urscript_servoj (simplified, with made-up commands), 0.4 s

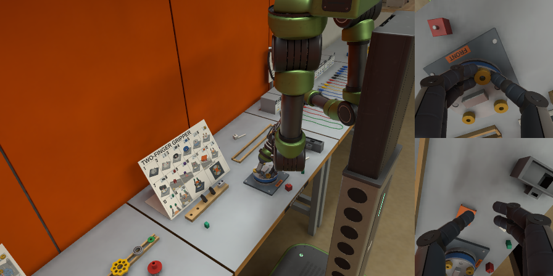R joints 32 -18 102 38 -68 108, 362 -320 921, 0 0 -100, -86 -51 0, 27, tips 0 -23 146, 12 21 146, -12 22 146. L joints -58 -2 79 -36 -96 -62, 304 -19 874, 0 0 -100, 54 84 0, 20, tips 0 19 145, 12 -17 146, -12 -18 147. Torso joints 844. Base. Camera -292 983 1883, 57 -60 -56, -76 -64 -10
right: servoj([0.5504, -0.3097, 1.7767, 0.6633, -1.1799, 1.8918])
right: rq_move(200)
right: set_thumb([0.000, -0.023, 0.146])
right: set_index([0.012, 0.021, 0.146])
right: set_middle([-0.012, 0.022, 0.146])
left: servoj([-1.0187, -0.0315, 1.3780, -0.6247, -1.6705, -1.0847])
left: rq_move(215)
left: set_thumb([0.000, 0.019, 0.145])
left: set_index([0.012, -0.017, 0.146])
left: set_middle([-0.012, -0.018, 0.147])
set_torso([0.844])
set_base([0.000, 0.000, 0.0000])

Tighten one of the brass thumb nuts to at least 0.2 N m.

right: rq_move(201)
right: set_thumb([0.000, -0.022, 0.146])
right: set_index([0.012, 0.021, 0.147])
right: set_middle([-0.012, 0.021, 0.146])
left: rq_move(255)
left: set_thumb([0.000, -0.006, 0.133])
left: set_index([0.012, 0.002, 0.139])
left: set_middle([-0.012, 0.003, 0.138])
set_base([0.000, 0.000, 0.0001])
